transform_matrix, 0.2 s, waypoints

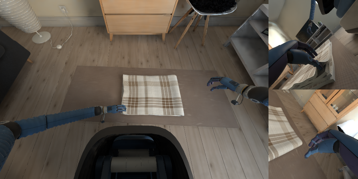R 578 -580 353, 24 11 -97, 88 41 26, 27, tips 15 21 144, 23 63 142, 6 63 142, -11 63 138. L 468 101 78, 10 -71 -70, -10 69 -72, 40, tips 15 -14 144, 23 -69 142, 6 -69 143, -11 -69 138. Camera 276 -3 981, 42 -1 -91, -1 -100 0
right matrix: -0.420 0.876 0.238 0.578 0.908 0.406 0.108 -0.580 -0.002 0.261 -0.965 0.353; gripper: 0.027; thumb: 0.015 0.021 0.144; index: 0.023 0.063 0.142; middle: 0.006 0.063 0.142; ring: -0.011 0.063 0.138
left matrix: -0.990 -0.099 0.098 0.468 -0.139 0.691 -0.709 0.101 0.003 -0.716 -0.698 0.078; gripper: 0.040; thumb: 0.015 -0.014 0.144; index: 0.023 -0.069 0.142; middle: 0.006 -0.069 0.143; ring: -0.011 -0.069 0.138

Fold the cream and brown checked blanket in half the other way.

right matrix: -0.431 0.872 0.231 0.578 0.902 0.417 0.107 -0.579 -0.003 0.254 -0.967 0.352; thumb: 0.015 0.020 0.144; middle: 0.005 0.064 0.142
left matrix: -0.990 -0.099 0.099 0.468 -0.140 0.698 -0.703 0.091 0.000 -0.710 -0.705 0.078; thumb: 0.015 -0.013 0.144; index: 0.023 -0.068 0.142; middle: 0.006 -0.069 0.142
